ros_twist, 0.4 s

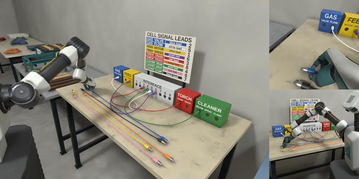R 567 -508 16, 48 15 -87, 30 -95 0, 1, tips 15 35 124, 16 59 125, 7 44 64, -10 41 57, -22 41 51. Base. Camera -737 -352 587, 84 -36 -42, -39 -92 1

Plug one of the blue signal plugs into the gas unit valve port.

twist: {linear: {x: 0.000, y: 0.000, z: 0.003}, angular: {x: 0.00, y: 0.00, z: 0.00}}
gripper: {position: 0.000}
thumb: {thumb_x: 0.000, thumb_y: 0.000, thumb_z: 0.000}
index: {index_x: 0.000, index_y: 0.000, index_z: 0.000}
middle: {middle_x: 0.000, middle_y: 0.000, middle_z: 0.000}
ring: {ring_x: 0.000, ring_y: 0.000, ring_z: 0.000}
little: {little_x: -0.001, little_y: 0.003, little_z: -0.001}
cmd_vel: {linear: {x: 0.000, y: 0.000}, angular: {z: 0.000}}
